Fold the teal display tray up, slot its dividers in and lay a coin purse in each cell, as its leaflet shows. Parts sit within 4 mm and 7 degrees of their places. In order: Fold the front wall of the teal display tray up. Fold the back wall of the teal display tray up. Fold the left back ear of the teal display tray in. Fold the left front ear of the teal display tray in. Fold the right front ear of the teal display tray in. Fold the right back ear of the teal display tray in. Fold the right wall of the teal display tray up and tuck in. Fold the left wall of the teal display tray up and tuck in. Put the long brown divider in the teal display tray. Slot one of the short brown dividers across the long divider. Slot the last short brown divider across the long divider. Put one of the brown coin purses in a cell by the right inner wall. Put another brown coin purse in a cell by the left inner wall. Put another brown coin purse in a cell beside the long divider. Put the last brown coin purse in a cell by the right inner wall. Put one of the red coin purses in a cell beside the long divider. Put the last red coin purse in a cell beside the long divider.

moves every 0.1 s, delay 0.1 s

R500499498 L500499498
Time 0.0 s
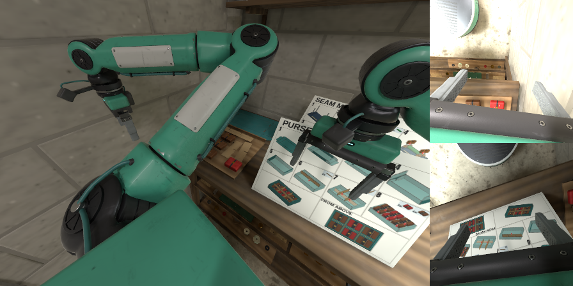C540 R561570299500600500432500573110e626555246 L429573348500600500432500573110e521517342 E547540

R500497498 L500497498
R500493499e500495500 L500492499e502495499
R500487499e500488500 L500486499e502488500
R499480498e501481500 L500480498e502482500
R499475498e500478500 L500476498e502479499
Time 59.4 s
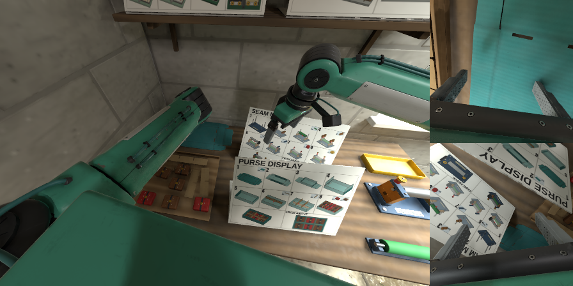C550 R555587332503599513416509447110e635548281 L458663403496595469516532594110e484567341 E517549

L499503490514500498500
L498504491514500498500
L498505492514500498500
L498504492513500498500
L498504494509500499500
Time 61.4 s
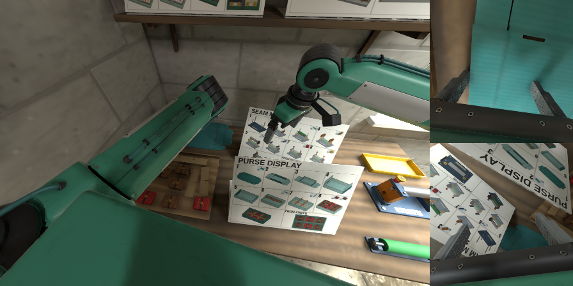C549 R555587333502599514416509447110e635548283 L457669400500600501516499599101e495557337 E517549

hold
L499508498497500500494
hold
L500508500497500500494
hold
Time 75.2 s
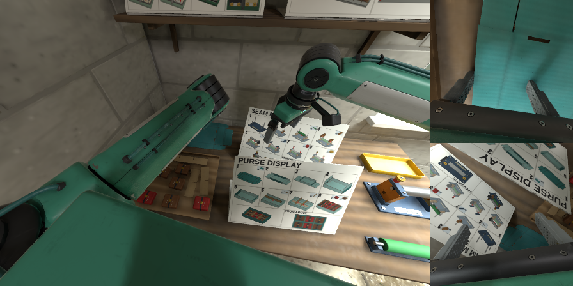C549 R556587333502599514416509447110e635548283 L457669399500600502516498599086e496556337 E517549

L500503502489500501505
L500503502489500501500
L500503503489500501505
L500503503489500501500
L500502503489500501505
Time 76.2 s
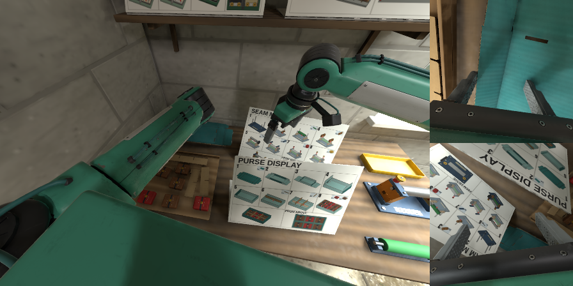C549 R556587333502599514416509447110e635548283 L458665400495594466515535593077e485568342 E517549

L500504503491500501505
L500505502495500500505
L500506500499501500505
L500507500501501500505
L500507500501500500505
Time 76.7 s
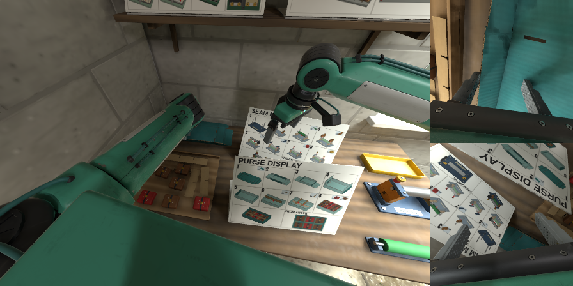C549 R556587333502599514416509447110e635548283 L458664401493589454514546588070e477574344 E517549

L500507501501500499505
L500507502502500499505
L500507503502500499505
L500507504503500499505
L500507504503500499505
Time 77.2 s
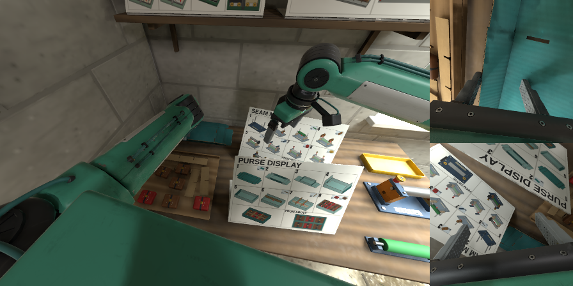C549 R556587333502599514416509447110e635548283 L458664400492588452514548586064e477575345 E517549

L500507504504500499505
L501508505504500499505
L501508505504500499505
hold
L500509505504500499505
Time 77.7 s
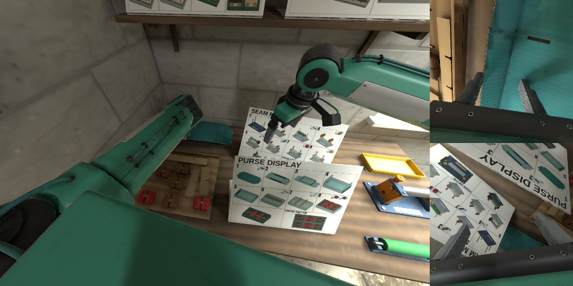C549 R556587333502599514416509447110e635548283 L458664401493587452514548586060e476575345 E517549

hold
L500509505504500499505
hold
L501510505504500499505
hold
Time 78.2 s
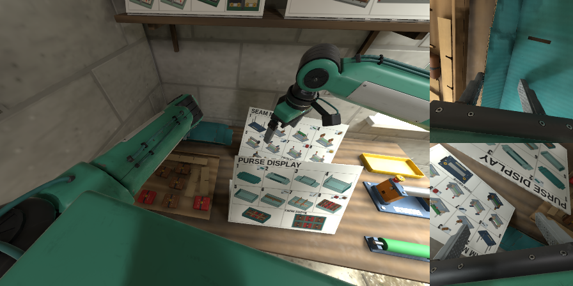C549 R556587333502599514416509447110e635548284 L457664401493587452514549586057e476575345 E517549

L501510505504500499505
hold
L501510506505500499505
hold
L501511505504500499505
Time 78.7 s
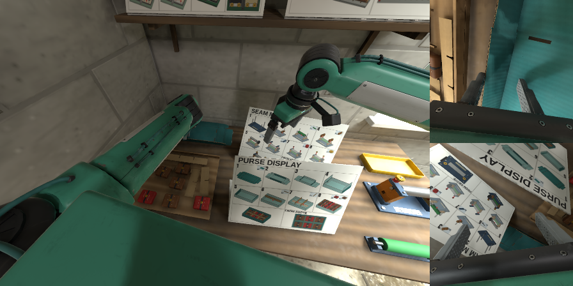C549 R556587333502599514416509447110e635548284 L458663401493587452514549586054e476575345 E517549

hold
L500512505504500499505
L500512505505500499500
L500512505505500499505
hold
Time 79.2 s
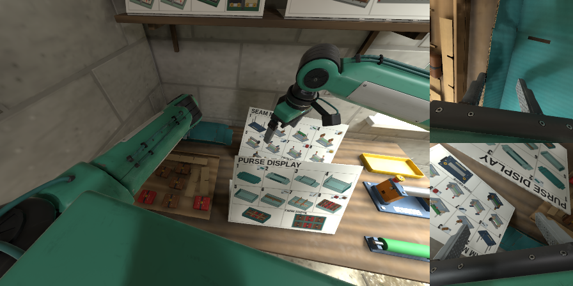C549 R556587333502599514416509447110e635548284 L457663401493587451514549586051e475575346 E517549

L501513505505500499505
hold
hold
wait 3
L500511503510500498540
L500509502515500497500
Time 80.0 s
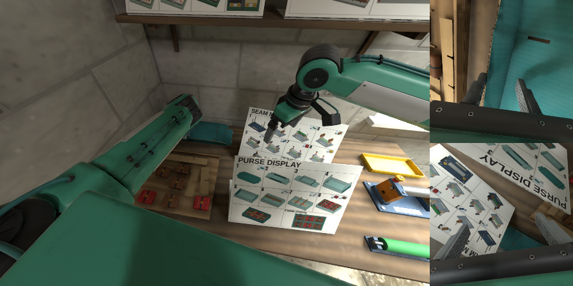C549 R556587333502599514416509447110e635548284 L458663401492587451514549586049e476575346 E517549

L500501499517500498500e532469490
L500500501518500498500
L498500497516500498500
L498498495516500497500
L499500493516500497500
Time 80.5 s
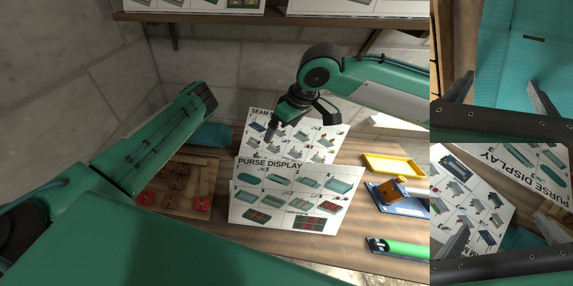C550 R555587332502599513416509447110e635547281 L457664399497597475516525596089e490561338 E517549

L499501494516500498500
L500502496516500498500
L499502497515500498500
L498501497509500499500
hold
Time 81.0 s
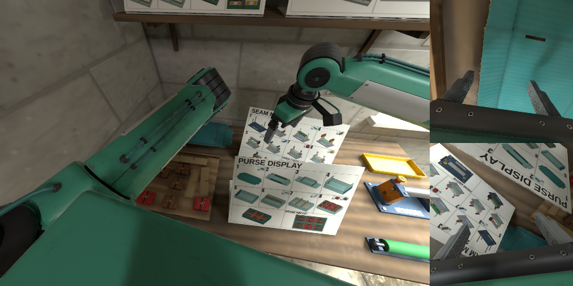C550 R555587332502599514416509447110e635547282 L457665397501600504516496599089e497551334 E517549

hold
hold
L501501505496500500500
L502500510493500501500
L501497511
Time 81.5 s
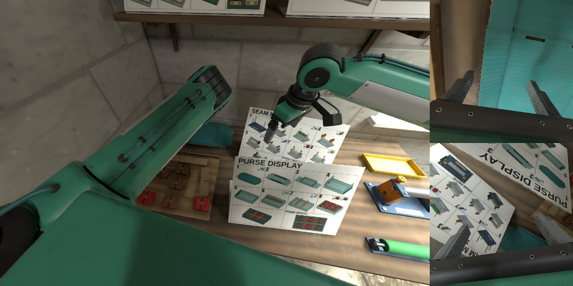C550 R555587332502599514416509447110e635547282 L457665398501600505516495599089e497551334 E517549

L500492509
L500489511
L501490513
L501492514
L501494515
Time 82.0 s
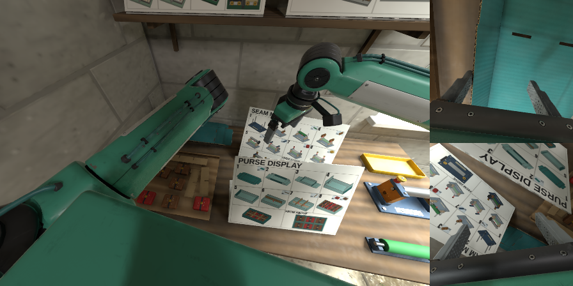C550 R555587332502599514416509447110e635548282 L458662403500600500516500599090e495553336 E517549

L501496514
L501498512
L501499511
L501500512
L501502511
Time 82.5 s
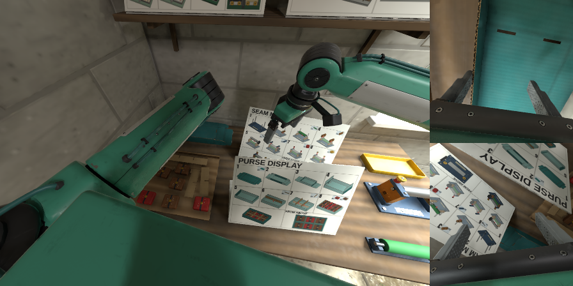C550 R555587332502599514416509447110e635548282 L459660409500600499516501599090e492555338 E517549

L501503510
L501504509
L501505509
L500504506
hold
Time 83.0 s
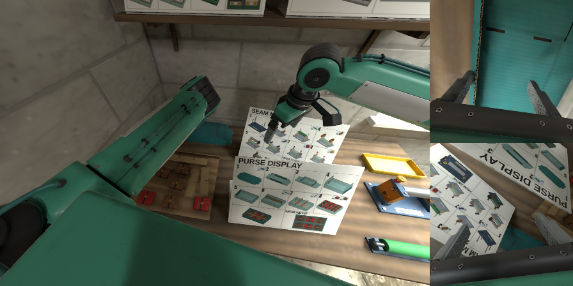C550 R555587332502599514416509447110e635548282 L460661414500600499516501599090e490559339 E517549

hold
hold
L498498493
L497495486
L496495480e508485495
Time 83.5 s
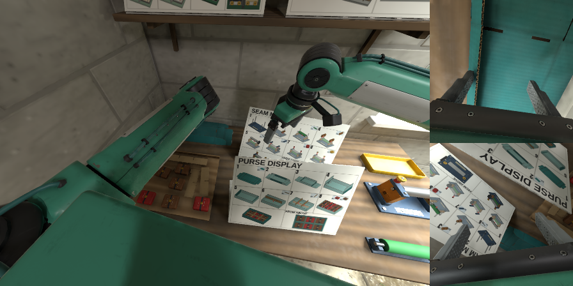C550 R555587332502599514416509447110e635548282 L460661413500600499516501599090e490558339 E517549

L496497478
L497498484
L498499493500500500500
hold
hold
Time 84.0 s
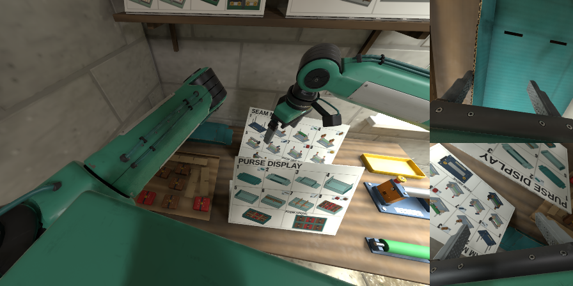C550 R555587332502599514416509447110e635548282 L459660405500600500516500599089e494552336 E517549

hold
L499499498
L498501492
L498502486
L498501489
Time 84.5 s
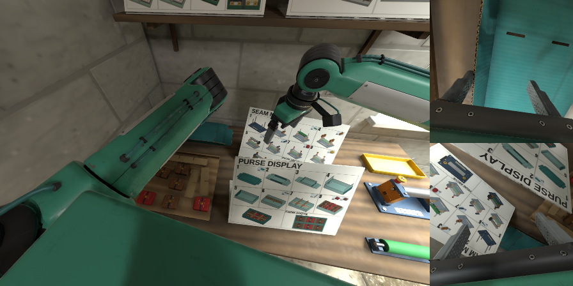C550 R555587332502599514416509447110e635548281 L458661403500600500516500599089e494552336 E517549

L499500495
hold
hold
L501499505
L502498512
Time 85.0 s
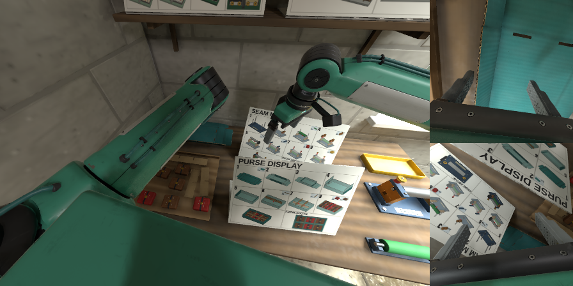C550 R555587332502599514416509447110e635548282 L458661402500600500516500599089e495551335 E517549

L502497517
L502497519
L502500518
L502502515
L502504513
